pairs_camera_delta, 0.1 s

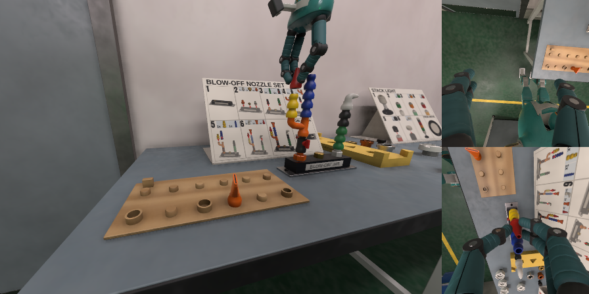R 170 -157 325, -2 94 34, -20 -33 92, 9, tips 0 -13 145, 12 13 147, -12 13 147. L -335 -216 141, 0 97 26, 96 -7 26, 126, tips 0 75 145, 12 -74 147, -12 -74 147. Base. Head -16 15. Camera 165, 0 -97 -26

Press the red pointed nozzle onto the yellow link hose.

R: position x=+0 y=+4 z=+1 rotation rx=+0.1 ry=+0.1 rz=-0.1 grip=-9 thumb thumb_x=+0 thumb_y=+15 thumb_z=-7 index index_x=+0 index_y=-15 index_z=-7 middle middle_x=+0 middle_y=-16 middle_z=-7 | L: position x=+0 y=+0 z=+0 | base forward=+0 left=+0 turn_left=+0.0
